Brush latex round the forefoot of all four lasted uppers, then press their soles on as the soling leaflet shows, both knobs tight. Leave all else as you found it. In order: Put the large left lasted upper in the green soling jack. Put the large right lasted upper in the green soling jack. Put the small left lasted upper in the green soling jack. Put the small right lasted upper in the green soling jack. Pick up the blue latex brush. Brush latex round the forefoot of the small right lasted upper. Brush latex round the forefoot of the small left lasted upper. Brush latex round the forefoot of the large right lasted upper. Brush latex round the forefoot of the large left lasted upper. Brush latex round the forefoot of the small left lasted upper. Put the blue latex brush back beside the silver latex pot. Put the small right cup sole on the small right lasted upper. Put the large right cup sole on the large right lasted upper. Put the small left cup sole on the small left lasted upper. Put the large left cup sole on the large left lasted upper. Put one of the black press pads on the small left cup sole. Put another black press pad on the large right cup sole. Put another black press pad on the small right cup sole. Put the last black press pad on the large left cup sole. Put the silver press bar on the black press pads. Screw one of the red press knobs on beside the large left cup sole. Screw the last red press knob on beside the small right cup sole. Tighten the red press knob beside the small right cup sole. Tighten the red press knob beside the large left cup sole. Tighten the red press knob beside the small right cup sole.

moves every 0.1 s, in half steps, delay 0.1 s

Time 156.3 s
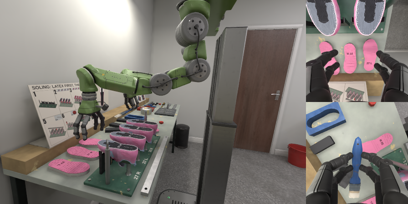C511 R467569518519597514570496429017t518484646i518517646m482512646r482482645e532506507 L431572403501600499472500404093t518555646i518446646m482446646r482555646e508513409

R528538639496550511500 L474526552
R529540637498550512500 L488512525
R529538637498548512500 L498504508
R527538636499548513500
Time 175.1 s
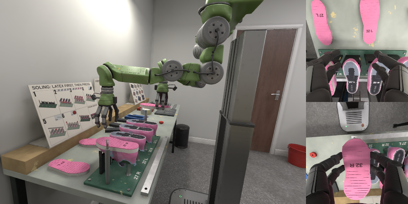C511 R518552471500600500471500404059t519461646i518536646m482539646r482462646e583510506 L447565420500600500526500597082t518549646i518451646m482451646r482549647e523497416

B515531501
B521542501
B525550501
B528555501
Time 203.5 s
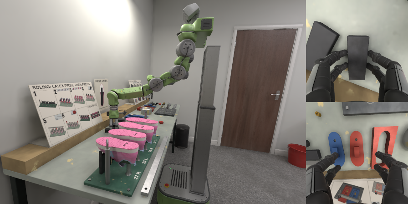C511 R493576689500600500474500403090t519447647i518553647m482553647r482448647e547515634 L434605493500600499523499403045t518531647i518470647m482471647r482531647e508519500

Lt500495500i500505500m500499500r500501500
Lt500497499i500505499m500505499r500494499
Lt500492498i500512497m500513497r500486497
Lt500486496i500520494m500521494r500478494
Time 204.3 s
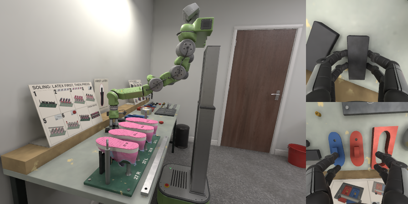C511 R493576689500600500474500403090t519447647i518553647m482553647r482448647e547515634 L434605493500600499524500403040t518529646i518473647m482473646r482529646e508519500

hold
L500498500
hold
hold
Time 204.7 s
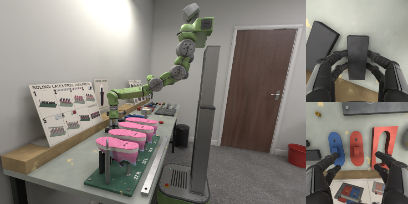C511 R493576689500600500474500403090t519447647i518553647m482553647r482448647e547515634 L434605494500600500524500403040t518529646i518473647m482473646r482529646e508519500

hold
L504466497
L504432493
L510404478500504500500
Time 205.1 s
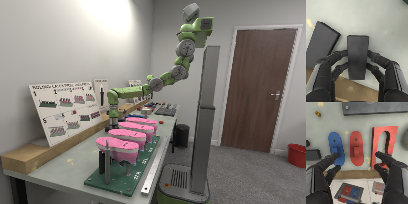C511 R493576689500600500474500403090t519447647i518553647m482553647r482448647e547515634 L434598493499600499524500403040t518529646i518473647m482473646r482529646e510518500

L522392460501506498500
L531388440501510498500
L537394425501512498500
L542402416501514498500
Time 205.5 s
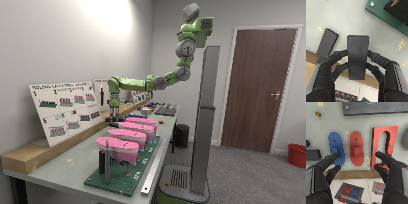C511 R493576689500600500474500403090t519447647i518553647m482553647r482448647e547515634 L439577482499600500517500402040t518529646i518473647m482473646r482529646e516515496

L545410411501516498500
L551442396499518497500
L558474383499520497500
L563496379499520497500
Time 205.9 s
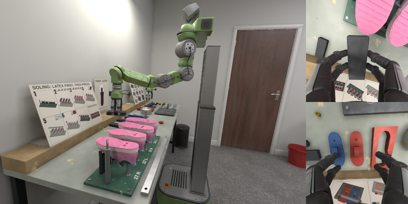C511 R493576689500600500474500403090t519447647i518553647m482553647r482448647e547515634 L449565462499600500505500400040t518529646i518473647m482473646r482529646e521512490

L562498376501520498500
L561500378500520500500
L561498378498520499500
L561500378498520499500
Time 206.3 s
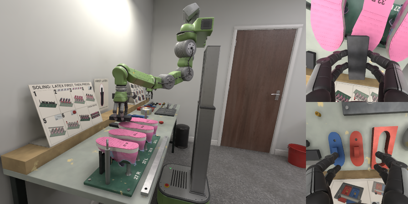C511 R493576689500600500474500403090t519447647i518553647m482553647r482448647e547515634 L461565437500600501491501400040t518529646i518473647m482473646r482529646e524513481

L560498380498520499500
L557498390498518499500
L550498402497516501500
L537506429497512501500
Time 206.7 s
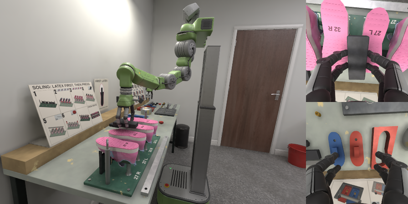C511 R493576689500600500474500403090t519447647i518553647m482553647r482448647e547515634 L472565414500600501478501402040t518529646i518473647m482473646r482529646e524512470

L524514456497508501500
L512510482
L506502494
Le497508498
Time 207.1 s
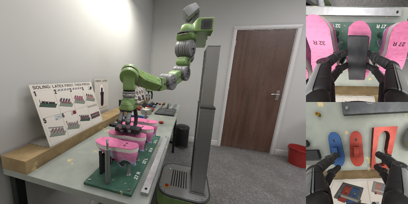C511 R493576689500600500474500403090t519447647i518553647m482553647r482448647e547515634 L475567408500600501474500403040t518529646i518473647m482473646r482529646e525512467

hold
L502496501
L502498501
L502506497500498500500
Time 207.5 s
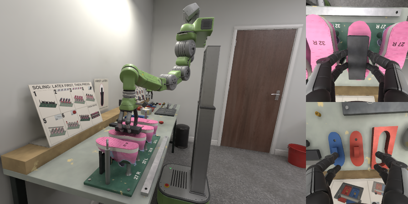C511 R493576689500600500474500403090t519447647i518553647m482553647r482448647e547515634 L475567408500600500475500403040t518529646i518473647m482473646r482529646e525513467

L501514494500496500500
L500512496
hold
hold
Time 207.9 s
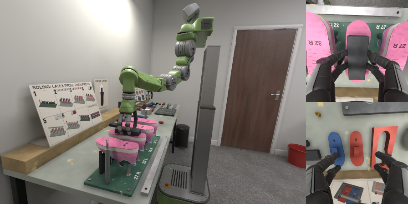C511 R493576689500600500474500403090t519447647i518553647m482553647r482448647e547515634 L475569407500600500476500403040t518529646i518473647m482473646r482529646e524513466

L502500501t500490498i500515496m500516496r500484496
L500502500t500497499i500505499m500505499r500495499
Lt500501500i500499500m500499500r500501500
Lt500501500i500499500m500499500r500501500
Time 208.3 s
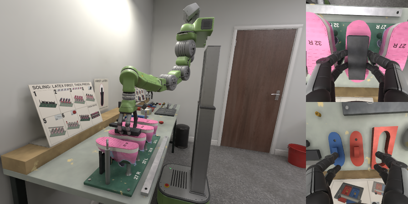C511 R493576689500600500474500403090t519447647i518553647m482553647r482448647e547515634 L475569407500600500476500403043t518530646i518471647m482471647r482530647e524513466

Lt500502500i500498500m500498500r500502500
L502496501t500502500i500498500m500498500r500502500
L500470509t500506500i500493500m500493500r500505500
L494446524t500511500i500488500m500488500r500510500
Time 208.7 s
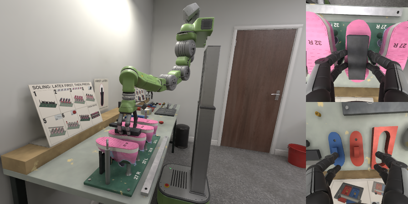C511 R493576689500600500474500403090t519447647i518553647m482553647r482448647e547515634 L475568408500600500476500403049t518533646i518468647m482468647r482533647e524512467

L479450562t500515500i500484500m500484500r500515500
L466470602500502500500i500487500m500487500
L458488625500504500500r500508500
L452496631500504500500
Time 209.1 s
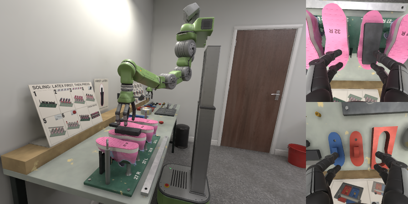C511 R493576689500600500474500404090t519447647i518553647m482553647r482448647e547515634 L468560425499600499475499403079t518548646i518453647m482453647r482547647e525512477

L452508631503504499500m500499500
L453516630503504499500
L454520628503504499500
L453520630
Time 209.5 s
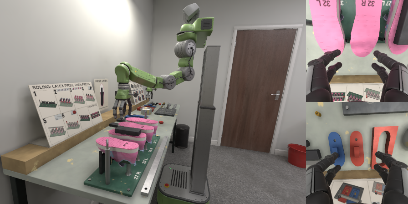C511 R493576689500600500474500403090t519447647i518553647m482553647r482448647e547515634 L458563452500600499472499404080t518548646i518452647m482452647r482548647e525514488

L453520630502504501500
L455524631
L456526629503504499500
L454526628
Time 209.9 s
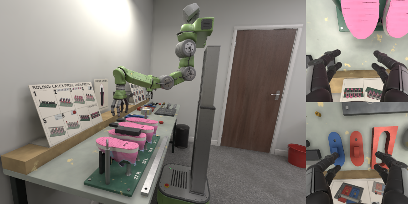C511 R493576689500600500474500403090t519447647i518553647m482553647r482448647e547515634 L448568478500600499470499405080t518548646i518452647m482452647r482548647e523514496

L452526627502504501500
L455528626
L459526619503504502500
L462522605
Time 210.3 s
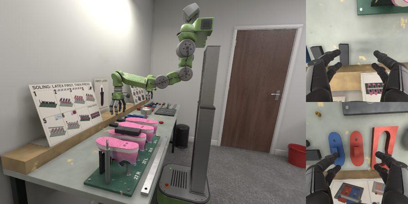C511 R493576689500600500474500403090t519447647i518553647m482553647r482448647e547515634 L439573504501600499468499405080t518548646i518452647m482452647r482548647e516514504

L470516582502502501500
L480510557
L491504529
Le498514503
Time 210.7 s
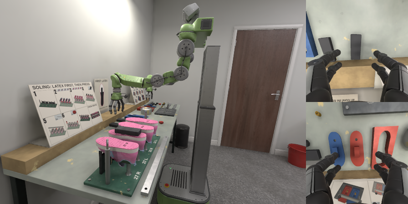C511 R493576689500600500474500403090t519447647i518553647m482553647r482448647e547515634 L434576517501600499467500405080t518548646i518452647m482452647r482548647e511512509

hold
hold
L501526498t500497500i500502500m500502500r500498500
L503554499t500495500i500504500m500505500r500495500
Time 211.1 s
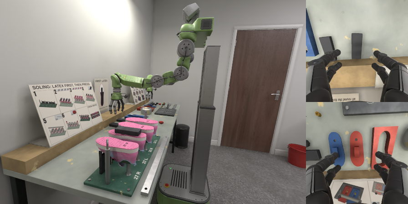C511 R493576689500600500474500404090t519447647i518553647m482553647r482448647e547515634 L434577517500600500467500406079t518548646i518452647m482452647r482548647e511514509

L504578500t500495500
L503586499t500496500i500505500m500505500r500495500
L503588499t500496500i500505500m500505500r500495500
L503580499t500496500i500505500m500505500r500495500
